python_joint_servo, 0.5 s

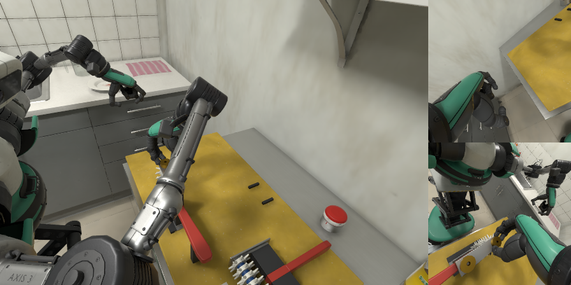R joints 122 46 -89 91 141 -94 -68, 429 -122 220, 0 -1 -100, -52 85 -1, 18, tips 15 28 124, 24 62 125, 6 61 125, -10 41 57, -21 40 52. L joints 127 74 -83 131 87 -90 57, 417 219 210, 0 0 -100, -100 0 0, 28, tips 16 -17 107, 16 -77 107, 6 -44 74, -10 -40 66, -22 -39 60. Torso joints 214. Base. Camera 299 -564 613, 42 69 -59, 87 -49 6
right.servo_j([2.123, 0.803, -1.561, 1.582, 2.469, -1.647, -1.181])
right.gripper.move(0.018)
right.move_thumb(0.015, 0.028, 0.124)
right.move_index(0.024, 0.062, 0.125)
right.move_middle(0.006, 0.061, 0.125)
right.move_ring(-0.010, 0.041, 0.057)
right.move_little(-0.021, 0.040, 0.052)
left.servo_j([2.215, 1.294, -1.449, 2.294, 1.515, -1.571, 0.996])
left.gripper.move(0.028)
left.move_thumb(0.016, -0.017, 0.107)
left.move_index(0.016, -0.077, 0.107)
left.move_middle(0.006, -0.044, 0.074)
left.move_ring(-0.010, -0.040, 0.066)
left.move_little(-0.022, -0.039, 0.060)
torso.move(0.214)
base.move(0.000, 0.000, 0.000)

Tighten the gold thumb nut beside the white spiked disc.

right.servo_j([2.395, 1.073, -1.736, 2.039, 2.019, -1.162, 0.036])
right.gripper.move(0.003)
right.move_thumb(0.017, 0.047, 0.118)
right.move_index(0.022, 0.052, 0.122)
right.move_middle(0.006, 0.053, 0.122)
right.move_ring(-0.010, 0.043, 0.056)
right.move_little(-0.022, 0.042, 0.051)
left.servo_j([2.215, 1.295, -1.449, 2.293, 1.515, -1.571, 0.994])
left.move_thumb(0.016, -0.018, 0.107)
left.move_index(0.016, -0.076, 0.108)
left.move_ring(-0.010, -0.040, 0.065)
left.move_little(-0.021, -0.039, 0.060)
